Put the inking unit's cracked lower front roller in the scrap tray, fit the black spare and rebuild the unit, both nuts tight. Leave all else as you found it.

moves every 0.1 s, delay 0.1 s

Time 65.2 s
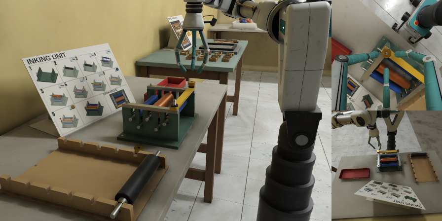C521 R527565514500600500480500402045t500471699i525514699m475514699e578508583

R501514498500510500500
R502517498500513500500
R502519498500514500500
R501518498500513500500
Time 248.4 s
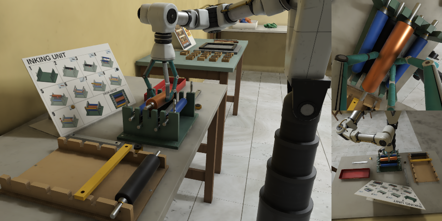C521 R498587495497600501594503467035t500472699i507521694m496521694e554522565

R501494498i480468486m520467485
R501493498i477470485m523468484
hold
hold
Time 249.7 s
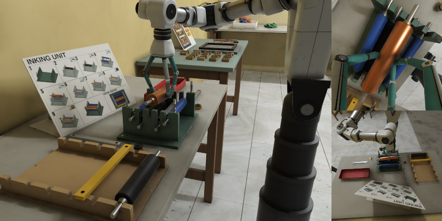C521 R498583495499600507595503468035t500472699i507521694m496521694e549520563

R499490498504500499500e492489498
R500490498503500499500e493487499
R501491497503500499500e495486500
R501492498e497487500
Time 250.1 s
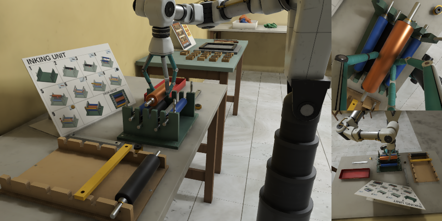C521 R498580495501599511595503468035t500472699i507521694m496521693e546516561

R501493498i479469485m521467484e499491501
Re501496502
hold
hold
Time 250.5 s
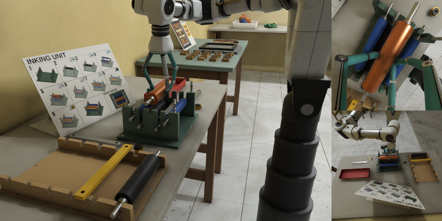C521 R498579495501599512595503468035t500472699i507521694m496521693e545514561

R500492497
R500487495
R497482493e494486498
R495481489e490479496
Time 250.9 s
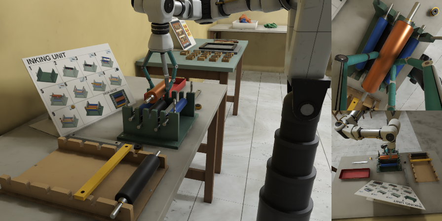C521 R498577494501599512595503468035t500472699i507521694m496521693e544512561

R491481483e485481491
R487483476e480488484
R481488467e474487475
R476492460e470483469
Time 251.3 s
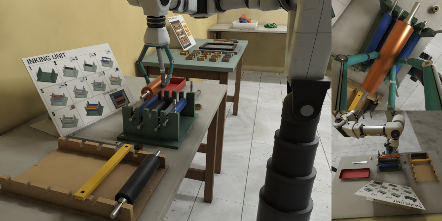C521 R493572487501599512595503468035t500472699i507521694m496521693e536506555

R473495456e469486464
R473496455e471494461
R473497456i480469486m520466485e474498460
R473498456
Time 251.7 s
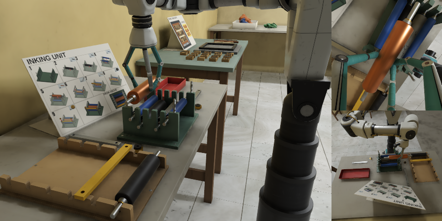C521 R482571471502599513595503468035t500472699i507521694m496521693e525503540

R473498457
R472498457
R472497456
R473497455
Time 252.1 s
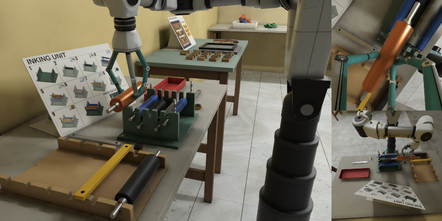C521 R472572456502599513595502468035t500472699i507521694m496521693e516502524

R474499454
R475501455
R474500455
R473498454
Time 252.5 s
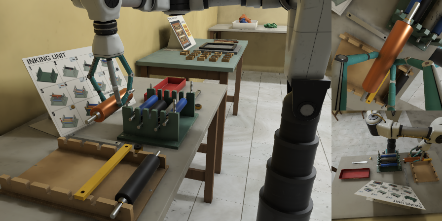C521 R462573440502599513595502468035t500472699i507521694m497521693e511502505

R473496454
R474497454
R473498455
R474500457t500551479i481468486m519465485
